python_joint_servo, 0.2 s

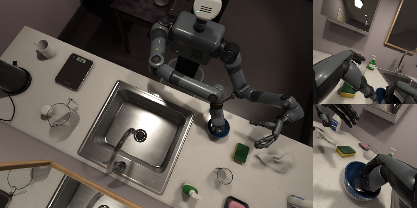R joints 102 8 -64 70 -128 67 -112, 504 322 221, 19 24 -95, 88 39 28, 8, tips 17 33 123, 24 56 124, 6 58 125, -13 52 121. L joints 18 40 55 111 86 -90 33, 488 476 329, 43 -80 -42, -89 -31 -33, 96, tips 17 13 122, 29 -106 123, 6 -107 125, -18 -107 121. Torso joints 485. Camera 782 62 1224, -24 -11 -96, -42 91 0
right.servo_j([1.785, 0.134, -1.120, 1.228, -2.231, 1.167, -1.954])
right.gripper.move(0.008)
right.move_thumb(0.017, 0.033, 0.123)
right.move_index(0.024, 0.056, 0.124)
right.move_middle(0.006, 0.058, 0.125)
right.move_ring(-0.013, 0.052, 0.121)
left.servo_j([0.313, 0.690, 0.966, 1.933, 1.497, -1.564, 0.571])
left.gripper.move(0.096)
left.move_thumb(0.017, 0.013, 0.122)
left.move_index(0.029, -0.106, 0.123)
left.move_middle(0.006, -0.107, 0.125)
left.move_ring(-0.018, -0.107, 0.121)
torso.move(0.485)

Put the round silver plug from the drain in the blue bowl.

right.servo_j([1.775, 0.127, -1.133, 1.226, -2.238, 1.157, -1.945])
right.gripper.move(0.000)
right.move_thumb(0.017, 0.047, 0.119)
right.move_index(0.023, 0.048, 0.121)
right.move_middle(0.006, 0.048, 0.120)
left.servo_j([0.314, 0.690, 0.965, 1.926, 1.497, -1.563, 0.566])
